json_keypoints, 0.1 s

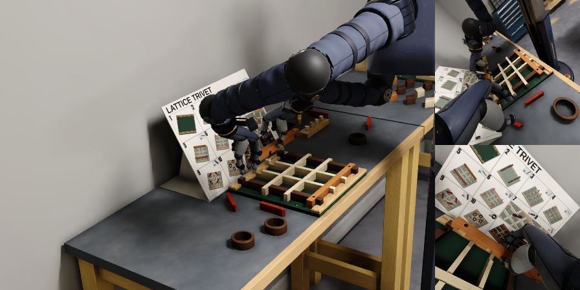R 404 29 95, 8 -3 -100, 94 -33 8, 13, tips 15 33 124, 24 61 125, 6 60 125, -11 43 56, -22 42 51. L 413 308 142, 0 0 -100, 37 93 0, 23, tips 15 -28 124, 24 -66 126, 6 -66 126, -10 -40 66, -21 -39 59. Base. Camera -2 1783 866, 29 -87 -39, -95 -29 -6
{"right": {"points": [394.6, 32.5, 214.5, 388.4, 34.6, 93.6, 419.2, 23.8, 96.2], "thumb": [14.7, 32.8, 123.6], "index": [23.5, 60.6, 124.8], "middle": [6.3, 60.4, 124.8], "ring": [-10.5, 42.6, 55.8], "little": [-21.9, 42.0, 51.2]}, "left": {"points": [413.0, 308.6, 261.9, 421.0, 328.7, 141.9, 404.9, 288.3, 141.9], "thumb": [14.6, -27.5, 123.9], "index": [24.1, -66.1, 125.6], "middle": [6.1, -65.9, 125.6], "ring": [-9.8, -40.3, 65.9], "little": [-21.4, -39.4, 59.0]}, "base": [0.0, 0.0, 0.000]}

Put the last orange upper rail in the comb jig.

{"right": {"points": [407.9, 60.5, 211.8, 407.6, 61.0, 91.4, 426.4, 54.4, 93.0], "thumb": [16.7, 52.4, 116.7], "index": [22.3, 51.6, 121.5], "middle": [5.4, 51.0, 120.4], "ring": [-10.7, 42.8, 55.4], "little": [-21.2, 41.2, 51.8]}, "left": {"points": [413.6, 307.9, 262.0, 421.6, 328.2, 142.0, 405.4, 287.6, 142.1], "thumb": [14.7, -27.4, 123.9], "index": [24.1, -66.4, 125.6], "middle": [6.0, -66.6, 125.6], "ring": [-9.9, -41.1, 66.1], "little": [-21.3, -39.4, 58.4]}, "base": [0.2, 0.0, 0.000]}
